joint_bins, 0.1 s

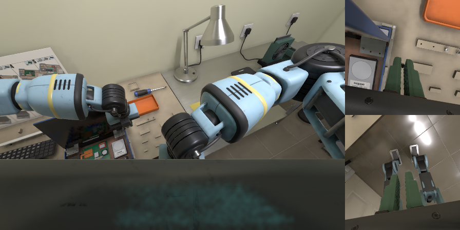R joints 100 13 -103 132 -100 81 -61, 227 -22 971, 0 0 -100, 0 -100 0, 11. L joints 97 41 -110 112 -113 72 -78, 427 195 899, 16 7 -98, 41 -91 1, 7. Torso joints 502. Base. Head 0 54. Camera 107 0 1417, 58 0 -81, 0 -100 0

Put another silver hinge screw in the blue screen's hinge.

128 128 128 128 128 128 128 25 128 143 125 138 124 127 124 0 128 128 128 128 128 128
